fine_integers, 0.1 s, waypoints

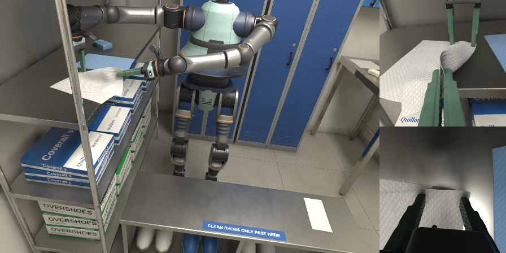R 414 -560 1064, 1 -1 -100, -97 24 -2, 48. L 454 -367 1099, 9 -96 -25, -100 -9 0, 2. Camera 1379 -42 1541, -82 -2 -58, -10 99 9
41412,-55958,106415,-19331,24682,-252,4816,45435,-36690,109941,14642,-13415,11434,229

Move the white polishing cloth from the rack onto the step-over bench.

41409,-55960,106215,-19388,24725,-119,4114,45497,-36732,109891,14752,-13400,11379,0
